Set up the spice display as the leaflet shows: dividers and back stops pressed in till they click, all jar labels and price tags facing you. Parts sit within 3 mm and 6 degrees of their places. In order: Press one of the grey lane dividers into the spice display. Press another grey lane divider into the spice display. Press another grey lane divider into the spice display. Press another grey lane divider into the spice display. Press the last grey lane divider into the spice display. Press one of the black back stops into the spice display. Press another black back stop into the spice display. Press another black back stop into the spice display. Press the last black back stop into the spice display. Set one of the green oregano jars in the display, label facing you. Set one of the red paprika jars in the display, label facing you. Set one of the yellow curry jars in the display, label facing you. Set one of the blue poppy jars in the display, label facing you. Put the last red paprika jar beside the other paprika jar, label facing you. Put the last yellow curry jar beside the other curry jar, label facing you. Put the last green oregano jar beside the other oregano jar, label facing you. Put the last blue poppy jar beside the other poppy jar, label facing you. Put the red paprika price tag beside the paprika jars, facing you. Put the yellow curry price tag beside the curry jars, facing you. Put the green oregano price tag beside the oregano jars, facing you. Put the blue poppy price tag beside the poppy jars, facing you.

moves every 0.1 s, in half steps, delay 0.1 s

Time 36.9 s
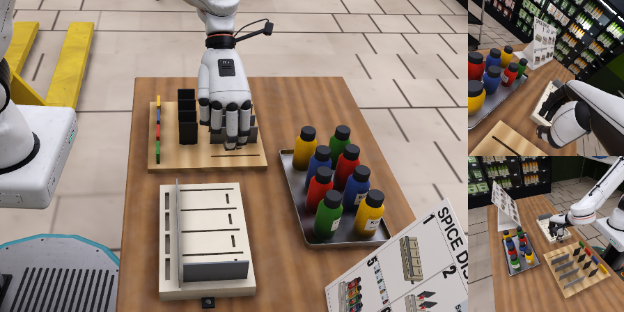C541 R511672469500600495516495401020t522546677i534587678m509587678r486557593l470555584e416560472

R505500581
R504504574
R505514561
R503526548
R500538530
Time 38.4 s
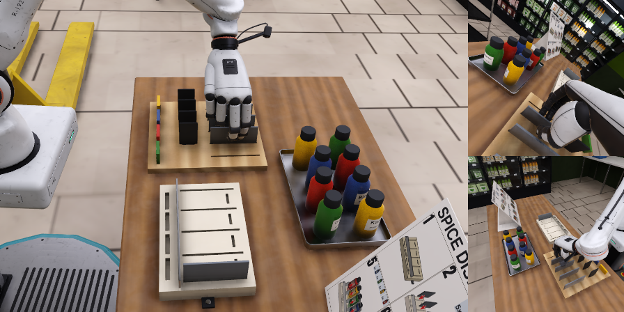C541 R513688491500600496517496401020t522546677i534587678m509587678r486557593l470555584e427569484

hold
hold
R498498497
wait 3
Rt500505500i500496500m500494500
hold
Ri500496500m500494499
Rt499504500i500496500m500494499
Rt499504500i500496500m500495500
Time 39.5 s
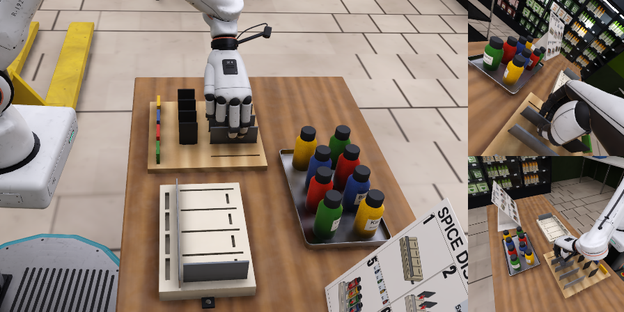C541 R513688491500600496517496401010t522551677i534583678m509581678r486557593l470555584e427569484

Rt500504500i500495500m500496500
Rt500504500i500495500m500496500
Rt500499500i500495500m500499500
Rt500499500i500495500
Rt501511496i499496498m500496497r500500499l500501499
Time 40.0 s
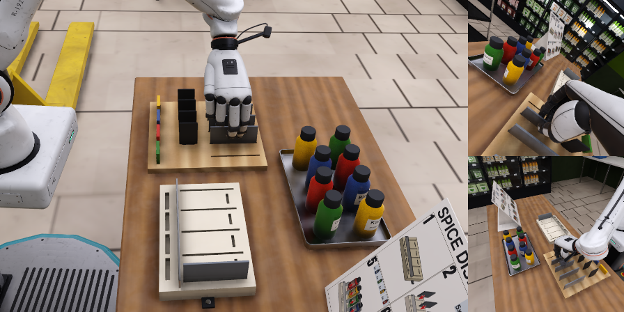C541 R513687491500600496517496401002t521553677i534577678m509576678r486557593l470555584e426569484

Rt502523492i498493496m499491495r500500496l501501496
R499498498t503530489i497489495m499488494
Rt503527490i497488495r500500496l501501496
R498492497r500500496l501501496
R498484497t503525490m499487494r500501496
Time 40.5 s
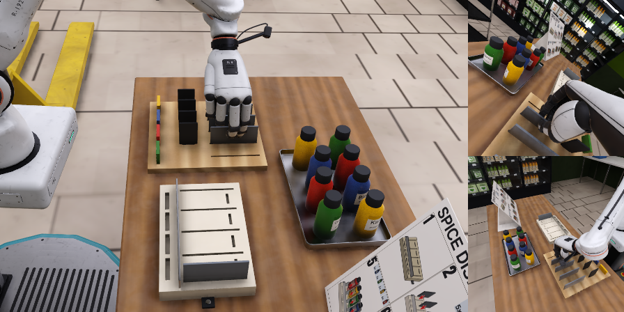C541 R513687491500600496517496401000t521557676i534577678m509575678r486557589l470557580e426568483

R499472498r500501496l500501497
R499462498r500501496l500501497
R499454496
R497448490r500501496l500501497
R495450476
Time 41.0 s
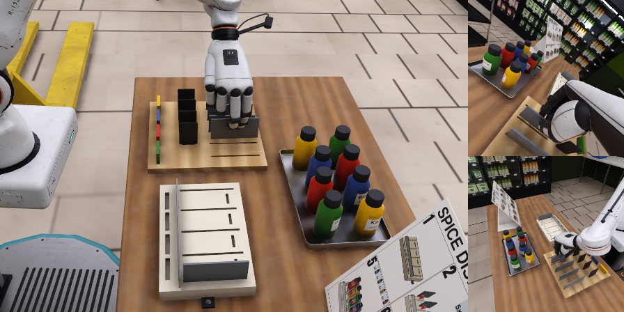C541 R513677491500600496517496401000t521557676i534577678m509575678r486558582l470558574e422565481

R491458454
R490472433r499502498l500501499
R488484417
R487494408
R487498405
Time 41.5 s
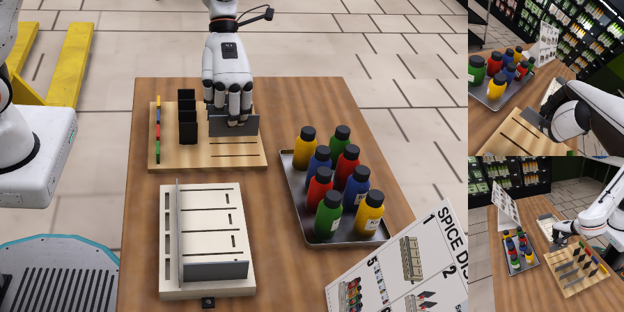C541 R511671475500600496517497401000t521557676i534577678m509575678r486560580l469560572e415560472

R487498405
R487498405
R486498406
R487498405
R487498405
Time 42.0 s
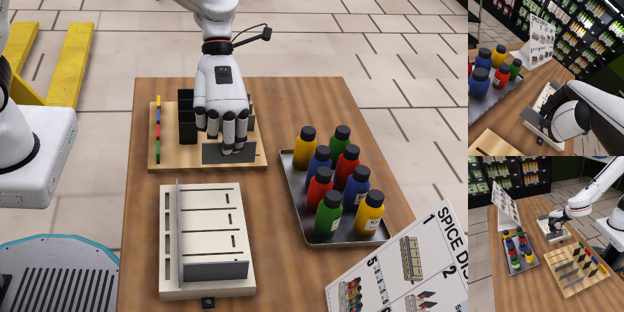C541 R508671450499600497517497401000t521557676i534577678m509575678r485560579l469560572e409556464

R489498404
R487498405
R488498407
R489498411
R490498416
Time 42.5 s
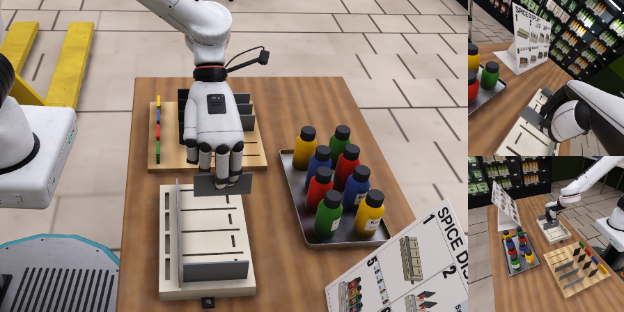C541 R505671424499600497517497401000t521557676i534577678m509575678r485560579l469560572e406555457

R490498423
R489500428
R491504437
R492508442
R494518455
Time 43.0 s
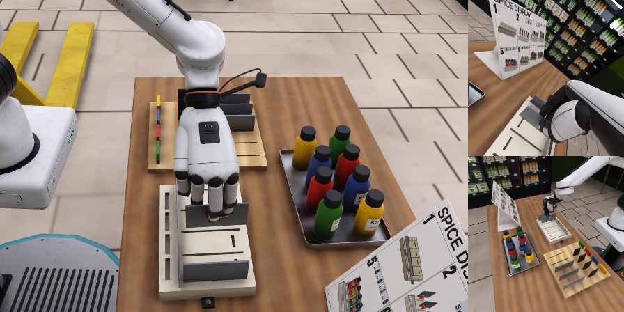C541 R503672403499600497517497401000t521557676i534577678m509575678r485560579l469560572e405555453

R496528471
R498532487
R498528497
R498524501
R500518503
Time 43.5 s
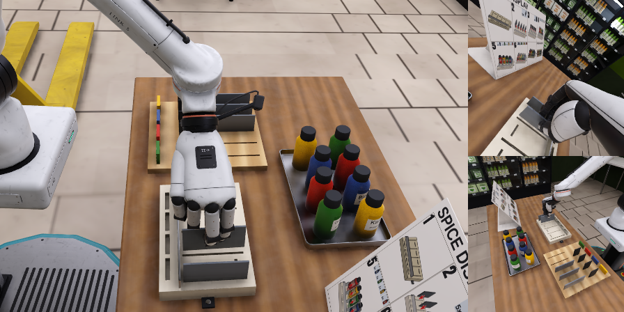C541 R502679399500600496517496401000t521557676i534577678m509575678r485560579l469560572e410557452

R501510502
hold
hold
R497498500
hold
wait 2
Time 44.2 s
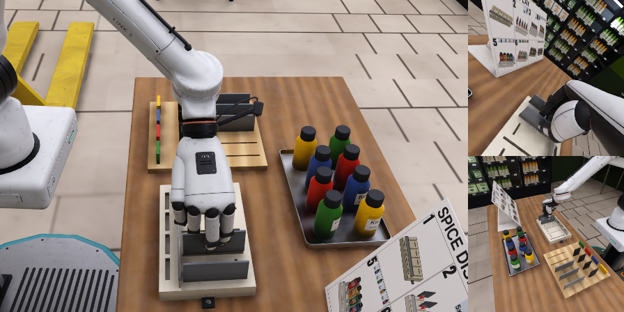C541 R503681400500600496517496401000t521557676i534577678m509575678r485560579l469560572e411557452

hold
hold
R498498501
hold
R498500501
Rt503524490m498486492r500501500
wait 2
R500500500500500503500
R500502500m500487493
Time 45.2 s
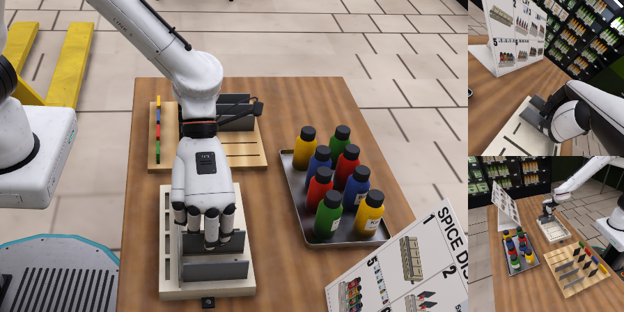C541 R503681400499600496517496401000t521556676i534577678m508575677r486561580l469560572e411557452

R499502498500500503500
R497502500
hold
hold
R497502500
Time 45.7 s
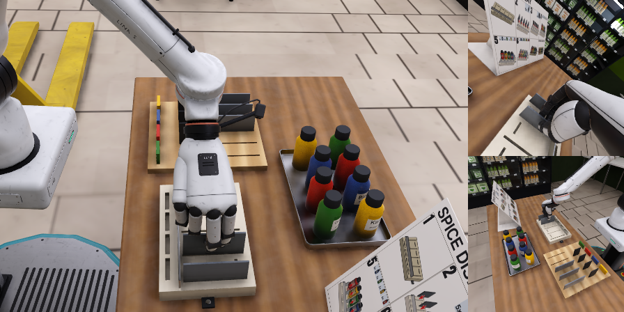C541 R503682400498600496517496401000t522556676i534577678m510575677r486561580l469560572e412558451

R497504500
R499504498
R499502498
hold
R498500501
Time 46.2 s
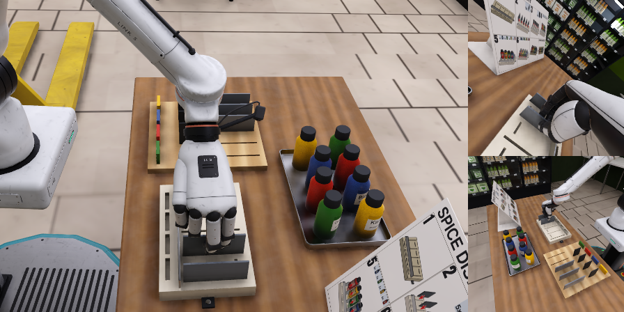C541 R503683399498600496517496401000t522556676i534576678m510575677r486561580l469560572e413558451

hold
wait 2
R497500500
R497504500
R497506500
R497506500
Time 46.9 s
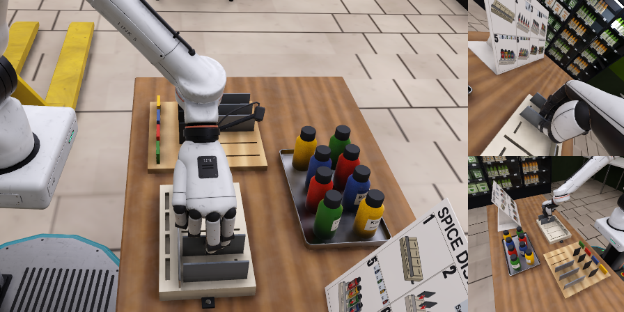C541 R503684399498600496517496401000t522556676i534576678m510575677r486561580l469560572e413558451

R497508500
R498510501
R498512501
R498516501
hold
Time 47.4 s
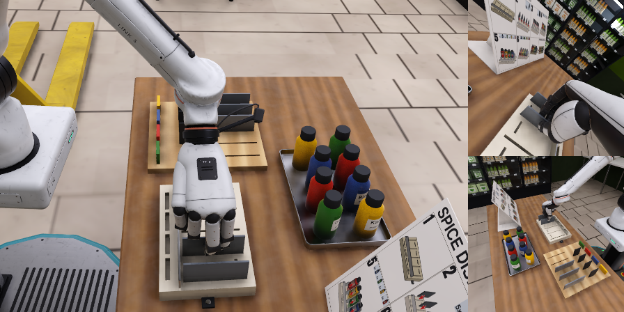C541 R503684399498600495517496401000t521556676i534576677m510575677r486561580l469560572e414558451

Rt503526490m498489494
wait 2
R497510500
R497506500
R498502501
R498498501
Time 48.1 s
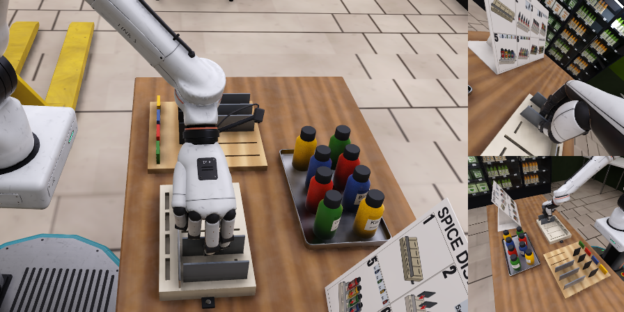C541 R503684399498600496517496401000t521557676i534576677m508575677r486561580l469560572e413558451

R498496501
R498494501
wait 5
Rt501513496i499494498m500494497
Rt500501500i500499500m500499500
Rt500499500i500501500m500501500
Rt500499500i500502500m500501500
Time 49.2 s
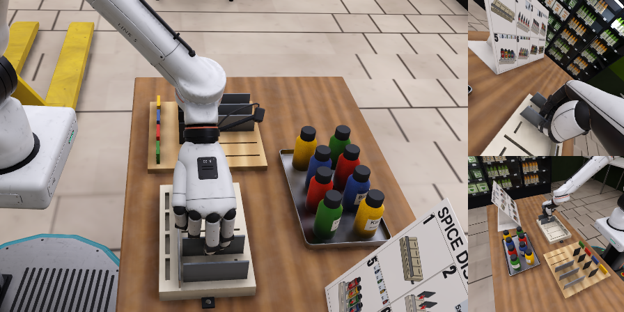C541 R503684399498600496517496401002t521555677i534578678m509577678r486561580l469560572e413558451

Rt500499499i500502499m500502499
Rt500498499i500502499m500502499
Rt500492500i500507500m500509500r500499502l501497503
Rr500497509l500498504
Ri500505501r500499507l501497508
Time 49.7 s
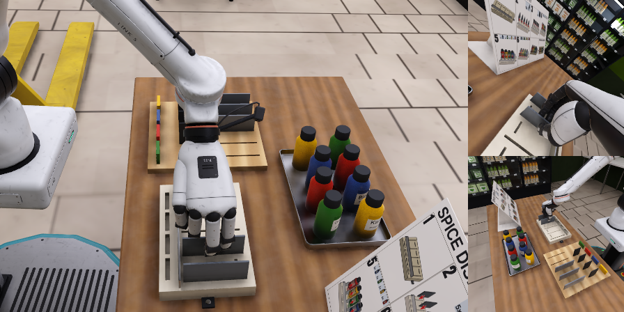C541 R503684400498600496517496401016t521548676i534585678m509585678r486559583l469558575e413558451

Rr500499504l500499505
Ri500501500r500500503
Rl500500502
Rr500500503l501500502
Rr500500503l501500502
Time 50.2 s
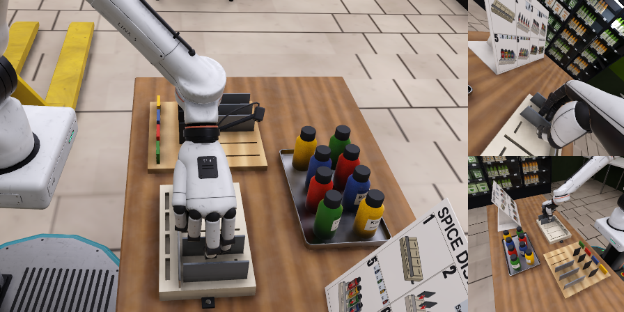C541 R503684400498600496517496401020t521546676i534587678m509587678r486558590l469556581e413558451

Rr500500503l501500502
R499492498l500500502
R497482500r500499502
R497472500l500499501
R498462501l501499501
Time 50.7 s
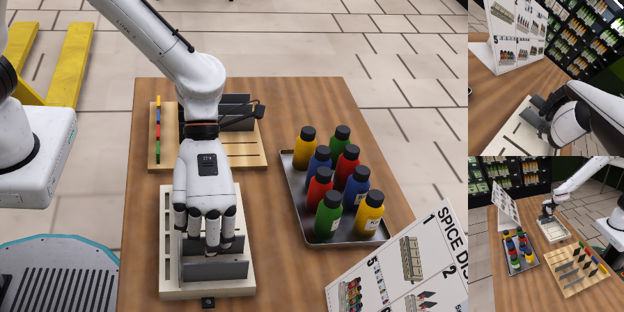C541 R502681399498600496517496401020t521546676i534587678m509587678r486557593l469556584e411557452

R500458510
R500460527
R504470549
R507484567
R506494580
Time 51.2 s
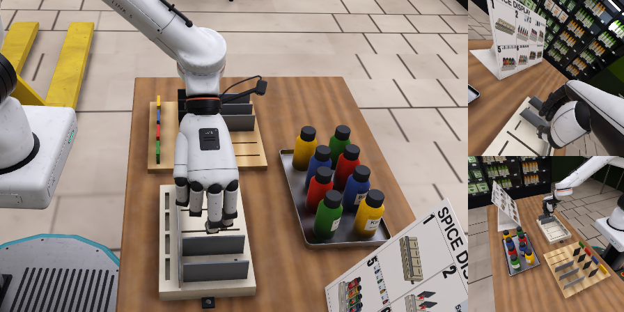C541 R503672409498600495517496401020t521546676i534587678m509587678r486557594l470555585e406555455

R505498588
R505500591
R508500591
R507500594502500499500
R507502594
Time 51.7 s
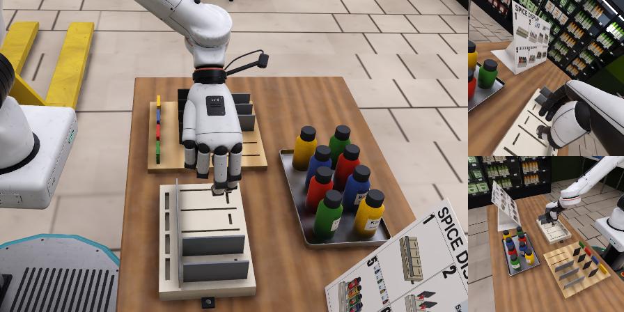C541 R506672433499600494516495401020t521546676i534587678m509587678r486557594l470555585e408556460

R507502594
R508502591
R508500591
R507500594
R507500594
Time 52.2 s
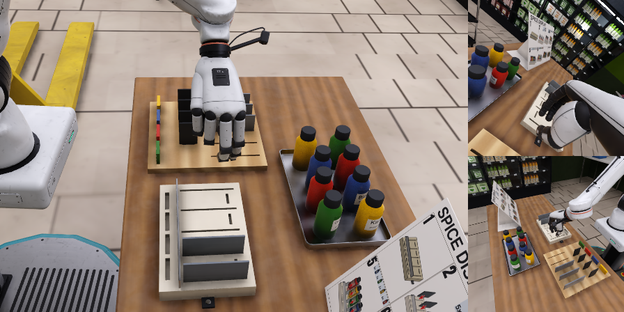C541 R508672462499600494516494401020t521546676i534587678m509587678r486557594l470555585e412558468

R507500594504500499500
R508500591
R506500590
R508500591
R506500585
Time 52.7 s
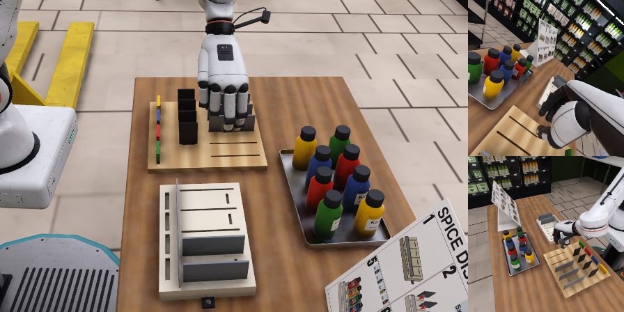C541 R510672487499600495516495401020t521546676i534587678m509587678r486557594l470555585e418562477

R505502581
R504508574502498499500
R505518558
R504530542
R503538525
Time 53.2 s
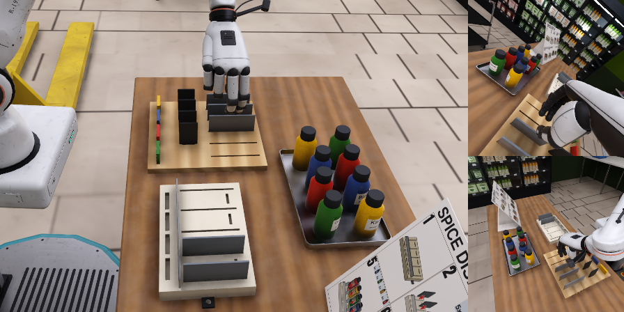C541 R511676502500600495516495401020t521546676i534587678m509587678r486557594l470555585e424568486

R502540509
R499536498
R498532497
R498526497
R499520498
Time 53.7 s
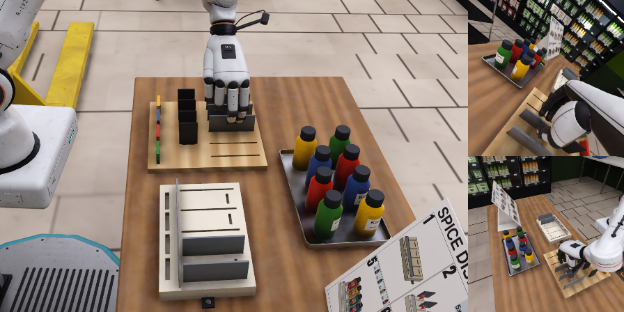C541 R512686504500600495516495401020t521546676i534587678m509587678r486557594l470555585e427571489

R499512498
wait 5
R498498497
hold
hold
hold
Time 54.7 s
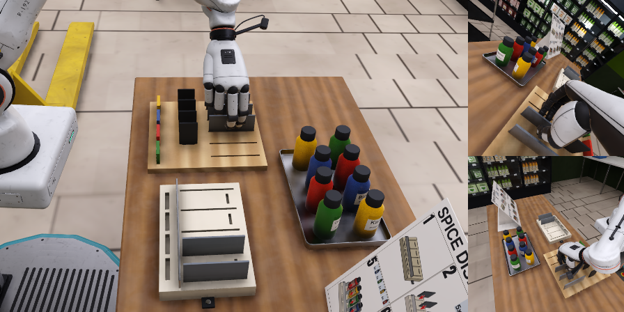C541 R512688504500600496517496401020t521546676i534587678m509587678r486557594l470555585e428572489

Rt500504500i500495500m500495500
hold
Ri500495500m500495500
Rt500503500i500495500m500495500
Rt500503500i500495500m500495500
Rt500503500i500495500m500495500
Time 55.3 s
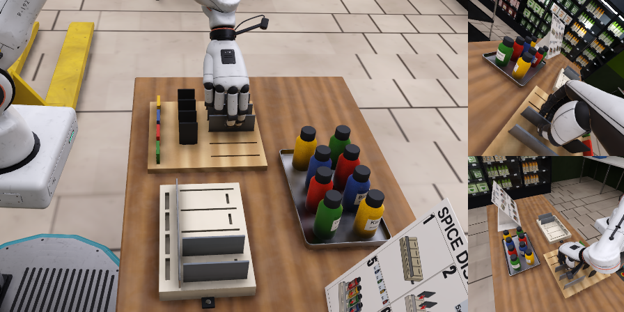C541 R512688504500600495517496401006t521551676i534579678m509579678r486557594l470555585e428572489

Rt500504500i500494500m500495500
hold
Rt500503499i499497499m500498499
Rt501514495i497494497m500495497r500500497l500501497
Rt502524491i497489495m499491494r500500496l501500496
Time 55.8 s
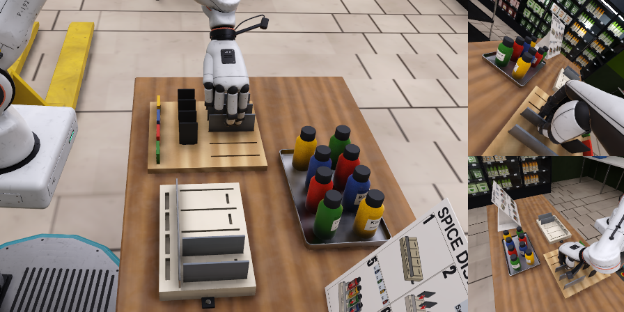C541 R512688504500600495516496401000t521554676i533576678m509575678r486557592l470556583e428572489

Rt503526490i497487495m499489494r500500496l501501496
Ri497486494m499488494r500500496l501501496
R498492497r500500496
R498484497r500501496l500501497
R499474498t503525490r500501496l500501497
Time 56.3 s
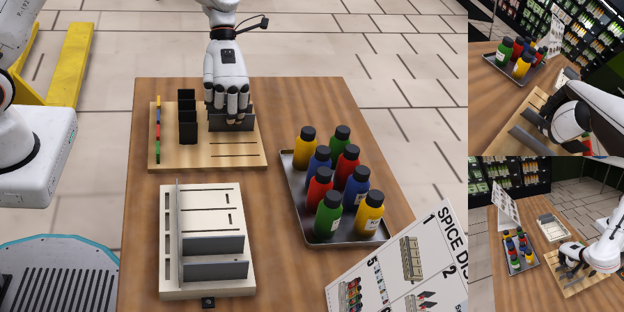C541 R512686503500600495516496401000t521555676i534575678m509574677r486558586l470557577e427571489

R499464498
R498456497i497487495m499489494r500501496l500501497
R498448494
R496448478r499501497l500501497
R494454455
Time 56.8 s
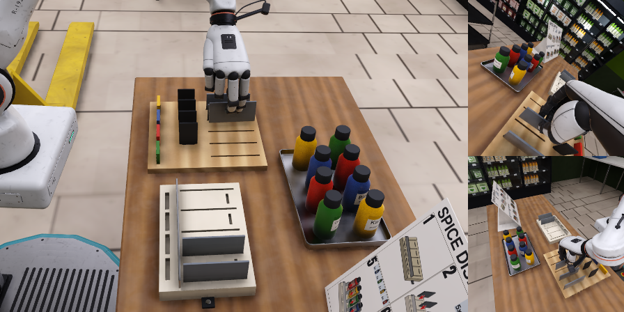C541 R511674500500600496517496401000t521555676i535575678m509574677r486559581l469559573e423567485

R490466433r499502498l500501499
R488482419
R486494411
R486498406
R486498406
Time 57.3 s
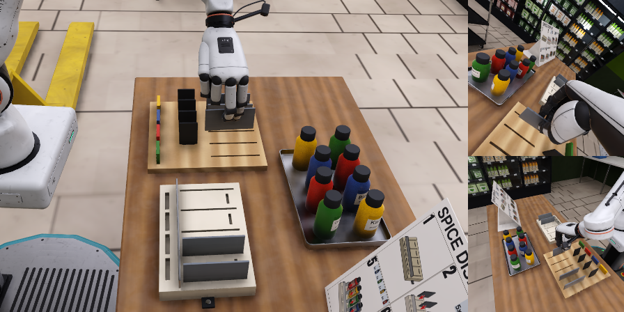C541 R509671480500600496517496401000t522555676i535575678m509574677r485560580l469560572e416560475

R487496408
R488496407
R488498407498500501500
R488500407
R487498408
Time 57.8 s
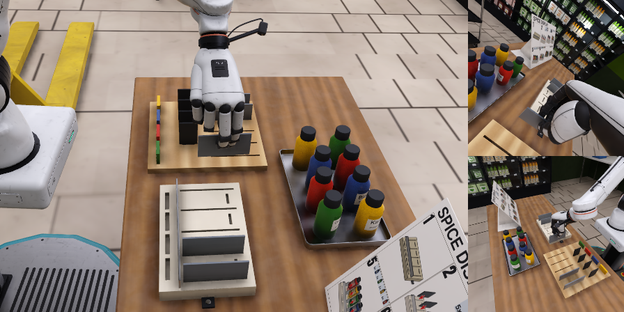C541 R506671456499600497517497402000t521555676i535575678m509574677r485560580l469560572e409557466

R486498406
R487496408
R486498411497502500500
R488498419
R490498425
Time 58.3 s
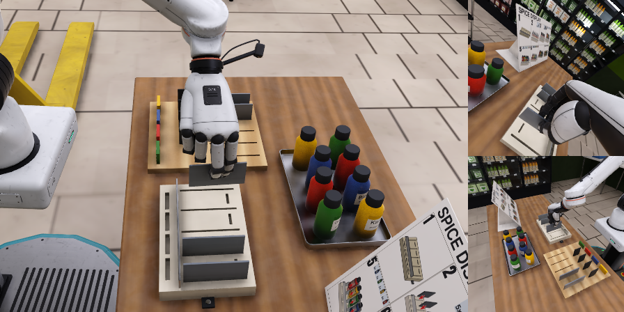C541 R503671432499600497517497401000t521555676i535575678m509574677r485560580l469560572e404555460

R491500430
R491504437
R493510446
R495520456
R497530475
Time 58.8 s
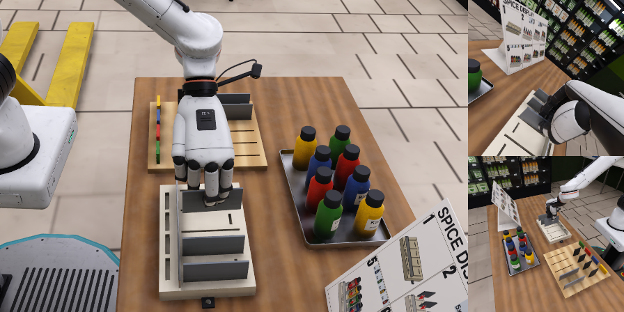C541 R501673416499600497516497401000t521555676i535575678m509574677r485560580l469560572e404555456

R497532490
R498528497
R497522500
R497516500
R497510500
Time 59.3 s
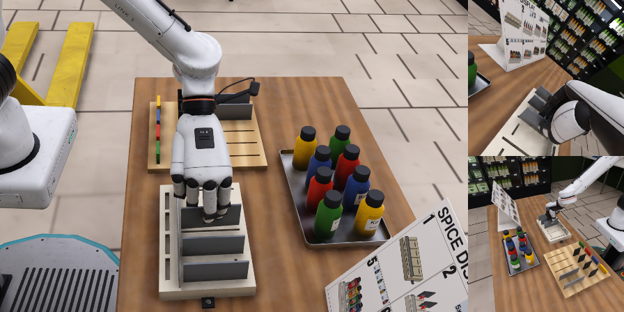C541 R501681414499600496516496401000t521555676i535575678m509574677r485560580l469560572e408556456

R500504500
hold
hold
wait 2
R499500498499504498500
R499502498496508498500
